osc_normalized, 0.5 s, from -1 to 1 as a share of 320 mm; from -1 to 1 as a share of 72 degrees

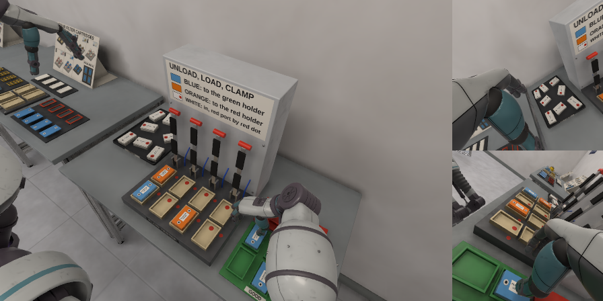R 617 -447 46, 0 -1 -100, 2 100 -1, 63, tips 21 16 153, 30 99 155, 6 100 154. L 556 270 441, 0 0 -100, -100 0 0, 119, tips 21 14 152, 30 -130 154, 6 -130 154. Base. Camera 224 -557 795, 62 35 -70, 54 -84 6

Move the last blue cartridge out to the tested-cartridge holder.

[-0.088, 0.417, 0.068, 0.000, 0.000, 0.000, -0.06, 0.000, 0.000, 0.000, 0.000, 0.000, 0.000, 0.000, 0.000, 0.000, 0.000, 0.000, 0.000, 0.000, 0.000, 0.000, -1.00, 0.000, 0.000, 0.000, 0.000, 0.000, 0.000, 0.000, 0.000, 0.000, 0.000, 0.000, 0.000]
